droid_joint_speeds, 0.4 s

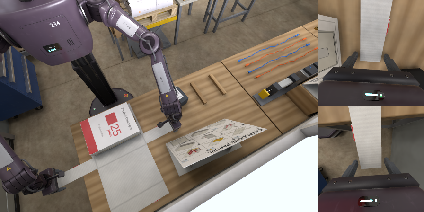R joints 79 27 -117 41 -60 17 21, 606 -331 12, 0 0 -100, 100 0 0, 80. L joints 80 30 -119 43 -59 18 21, 601 356 16, 1 0 -100, -100 -1 -1, 80. Torso joints 836. Base. Camera 803 160 908, -36 19 -91, 45 89 1

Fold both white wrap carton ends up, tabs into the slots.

[0.00, 0.00, 0.00, 0.00, 0.00, 0.00, 0.00, 0.30, 0.00, 0.00, 0.00, 0.01, 0.00, 0.00, 0.00, 0.30, 0.000, 0.000, 0.000, 0.000]
